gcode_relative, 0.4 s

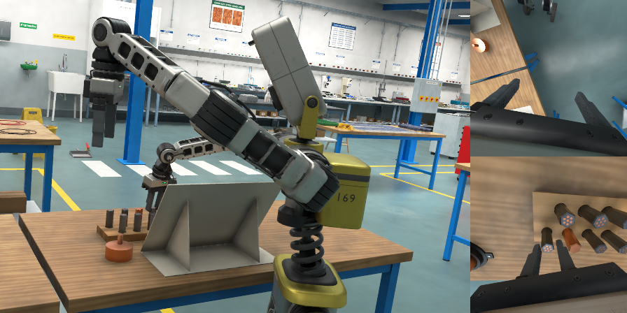R 445 -481 90, 15 -14 -98, 69 72 0, 30. L 503 234 448, 0 0 -100, 0 100 0, 110. Base. Camera 302 1314 637, -7 -98 -18, -99 5 12

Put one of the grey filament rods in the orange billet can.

T1 G91 G1 X0.0 Y0.0 Z1.5 A0.0 B0.0 C0.0 S0.0
